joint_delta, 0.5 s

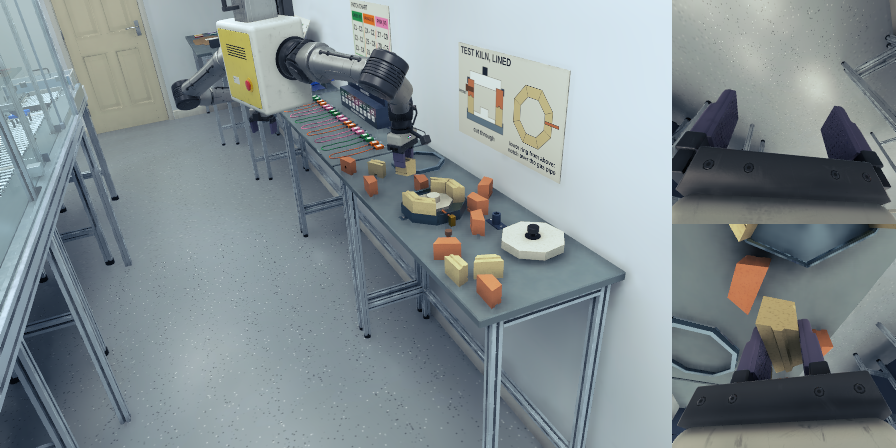R joints 31 95 -71 137 61 -60 -56, 241 -414 968, 0 0 -100, -96 -29 0, 32. L joints -52 44 32 121 52 -81 31, 170 522 882, 0 0 -100, 50 -87 0, 94. Torso joints 447. Base. Camera -732 -1691 1636, 42 77 -48, 84 -53 -12

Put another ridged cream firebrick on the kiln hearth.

R491537520475549528233490 B500500500
